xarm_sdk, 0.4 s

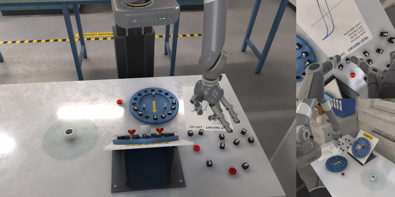R 510 208 823, 1 7 -100, 79 61 6, 28, tips 0 -27 176, 30 124 157, 0 25 178, -30 124 157. Base. Camera 1176 -184 1600, -71 15 -69, 20 98 1
arm.set_servo_cartesian([510.0, 208.3, 822.7, 176.8, -2.7, 127.8])
arm.set_gripper_position(156)
arm.move_thumb(0.0, -26.6, 176.1)
arm.move_index(30.3, 124.3, 156.6)
arm.move_middle(0.0, 24.7, 178.3)
arm.move_ring(-30.3, 124.4, 157.3)
base.move(0.0, 0.0, 0.0)

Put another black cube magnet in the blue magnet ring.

arm.set_servo_cartesian([545.7, 283.7, 821.4, 177.1, -13.3, 128.7])
arm.set_gripper_position(159)
arm.move_thumb(0.0, -26.7, 176.1)
arm.move_index(30.3, 124.2, 156.7)
arm.move_middle(0.0, 24.8, 178.2)
arm.move_ring(-30.3, 124.4, 157.4)
base.move(0.1, 0.0, 0.0)
